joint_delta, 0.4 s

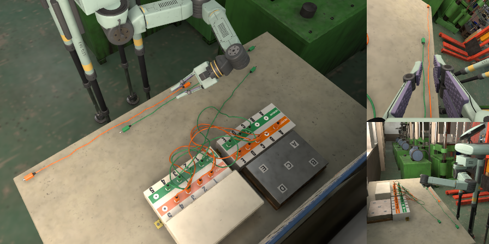R joints -80 91 83 104 29 91 47, 584 41 142, -32 -80 -52, -86 2 50, 21. Torso joints 621. Base. Camera 1114 -344 1009, -41 32 -86, 60 80 1

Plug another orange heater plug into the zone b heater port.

R481563478548589543531500
